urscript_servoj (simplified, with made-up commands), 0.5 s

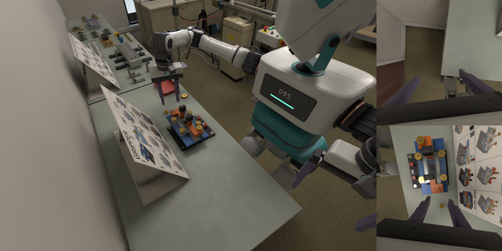R joints 114 61 -93 98 104 -106 -36, 441 -340 138, 1 0 -100, 96 -28 1, 57. L joints 136 62 -100 112 -58 110 -113, 345 293 207, 0 0 -100, 23 -97 0, 128. Torso joints 265. Base. Camera 684 266 651, -32 -60 -73, -85 52 -5
right: servoj([1.9963, 1.0660, -1.6260, 1.7068, 1.8177, -1.8509, -0.6203])
right: rq_move(141)
left: servoj([2.3751, 1.0835, -1.7529, 1.9502, -1.0147, 1.9178, -1.9792])
left: rq_move(0)
set_torso([0.265])
set_base([0.000, 0.000, 0.0000])

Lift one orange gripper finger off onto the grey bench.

right: servoj([1.9170, 1.0273, -1.6065, 1.7878, 1.8016, -1.7858, -0.7634])
set_base([0.000, 0.000, 0.0001])
